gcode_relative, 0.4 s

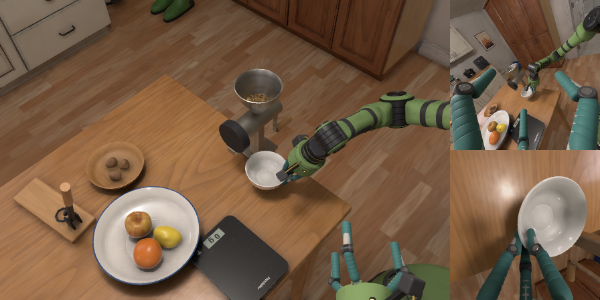R 542 -279 55, 42 -11 -90, 86 -27 43, 10. L 474 85 416, -10 -99 -7, -99 10 -3, 102. Camera 663 406 1100, 3 -60 -80, -100 1 -5

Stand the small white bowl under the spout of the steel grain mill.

T1 G91 G1 X54.4 Y-6.6 Z-4.2 A1.7 B1.4 C-15.0 S0.0
T2 G91 G1 X0.0 Y-0.1 Z0.0
